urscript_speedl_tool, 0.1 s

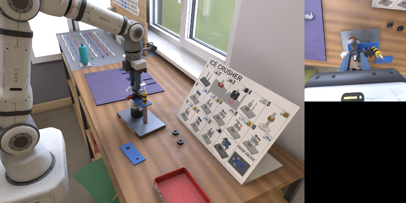R -71 467 852, 1 100 1, 57 0 -82, 27. Camera 643, 0 54 84, 100 0 0

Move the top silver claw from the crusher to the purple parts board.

speedl(in_tool([0.000, 0.000, -0.041, 0.00, 0.00, 0.00]), a=5)
rq_move(255)
